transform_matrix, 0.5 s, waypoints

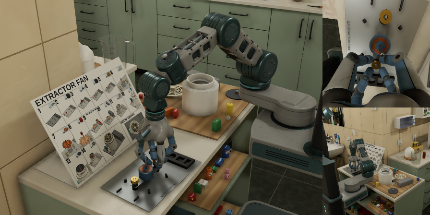R 380 412 49, 0 0 -100, 76 -65 0, 27, tips 0 -23 158, 23 0 158, 0 23 158, -23 0 158. Base. Camera -175 1287 797, 46 -75 -47, -86 -51 -1
matrix: 0.646 0.764 -0.002 0.380 0.764 -0.646 0.002 0.412 0.000 -0.003 -1.000 0.049; gripper: 0.027; thumb: 0.000 -0.023 0.158; index: 0.023 0.000 0.158; middle: 0.000 0.023 0.158; ring: -0.023 0.000 0.158
base: 0.000 0.000 0.000

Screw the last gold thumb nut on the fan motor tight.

matrix: 0.646 0.763 -0.002 0.380 0.763 -0.646 0.002 0.411 0.000 -0.003 -1.000 0.049; gripper: 0.004; thumb: 0.000 -0.004 0.149; index: -0.003 0.000 0.145; middle: 0.000 -0.003 0.145; ring: 0.003 0.000 0.145
